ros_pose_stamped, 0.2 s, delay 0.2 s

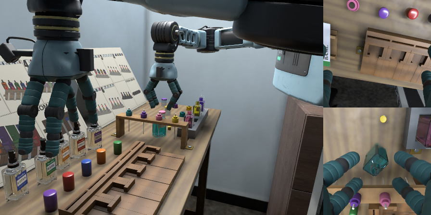R 434 -132 107, 0 -1 -100, -98 20 0, 38, tips 18 -27 131, 19 27 131, -19 27 131, -19 -27 131. L 538 284 165, 0 0 -100, 0 -100 0, 112, tips 19 66 131, 19 -66 131, -19 -66 131, -19 66 131. Base. Camera 349 613 301, 11 -96 -27, -99 -13 4
right_pose: {position: {x: 0.4340, y: -0.1320, z: 0.1068}, orientation: {x: 0.634, y: -0.774, z: 0.001, w: 0.004}}
right_gripper: {position: 0.0383}
right_thumb: {thumb_x: 0.0183, thumb_y: -0.0274, thumb_z: 0.1312}
right_index: {index_x: 0.0186, index_y: 0.0271, index_z: 0.1313}
right_middle: {middle_x: -0.0186, middle_y: 0.0270, middle_z: 0.1311}
right_ring: {ring_x: -0.0186, ring_y: -0.0267, ring_z: 0.1312}
left_pose: {position: {x: 0.5383, y: 0.2842, z: 0.1649}, orientation: {x: -1.000, y: 0.000, z: 0.001, w: 0.000}}
left_gripper: {position: 0.1117}
left_thumb: {thumb_x: 0.0186, thumb_y: 0.0661, thumb_z: 0.1310}
left_index: {index_x: 0.0186, index_y: -0.0661, index_z: 0.1310}
left_middle: {middle_x: -0.0186, middle_y: -0.0661, middle_z: 0.1310}
left_ring: {ring_x: -0.0186, ring_y: 0.0661, ring_z: 0.1310}
base: {forward: 0.0000, left: 0.0000, turn_left: 0.000}

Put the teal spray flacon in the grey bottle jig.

right_pose: {position: {x: 0.4354, y: -0.1338, z: 0.1024}, orientation: {x: 0.633, y: -0.774, z: 0.001, w: 0.001}}
right_gripper: {position: 0.0309}
right_thumb: {thumb_x: 0.0183, thumb_y: -0.0229, thumb_z: 0.1302}
right_index: {index_x: 0.0186, index_y: 0.0201, index_z: 0.1298}
right_middle: {middle_x: -0.0186, middle_y: 0.0210, middle_z: 0.1295}
right_ring: {ring_x: -0.0186, ring_y: -0.0197, ring_z: 0.1297}
left_pose: {position: {x: 0.5385, y: 0.2842, z: 0.1646}, orientation: {x: -1.000, y: 0.000, z: 0.001, w: 0.000}}
base: {forward: 0.0000, left: 0.0001, turn_left: 0.000}
